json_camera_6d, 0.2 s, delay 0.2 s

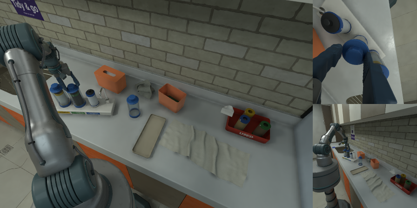R -535 -96 989, -1 64 76, -87 38 -33, 56. Base. Camera 901, 1 -65 -76
{"arm": {"position": [-0.535, -0.096, 0.989], "rotation": [0.500, 0.665, -0.554, -0.866, 0.377, -0.329], "gripper": 0.056}, "base": [0.000, 0.000, 0.000]}

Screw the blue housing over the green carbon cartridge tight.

{"arm": {"position": [-0.522, -0.088, 0.982], "rotation": [0.925, 0.295, -0.241, -0.380, 0.700, -0.604], "gripper": 0.056}, "base": [0.000, 0.000, 0.000]}
